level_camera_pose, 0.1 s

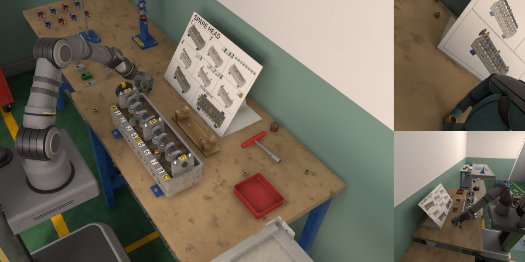R -188 1087 1281, 0 100 0, 98 0 21, 2, tips 13 28 104, 13 49 105, 6 37 55. Base. Camera 1101, 1 72 70, 100 -2 0
R453772570500600500598500521002t500500500i500500500m500500500 B500500500

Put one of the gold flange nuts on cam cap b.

R453769570500600500598500521000t501509498i501491497m500501499
